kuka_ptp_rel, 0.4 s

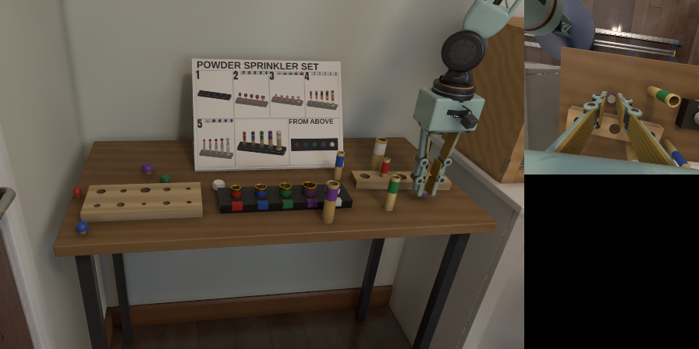R joints 40 26 134 -1 20 51, 434 -340 846, 0 0 -100, 100 0 0, 23. Torso joints 20. Base. Camera 1028 509 1368, -18 -86 -48, -98 17 6

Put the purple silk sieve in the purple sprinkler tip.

PTP_REL {A1 -0.22, A2 -6.93, A3 -3.66, A4 0.20, A5 10.59, A6 0.00}
GRIP(0.0)
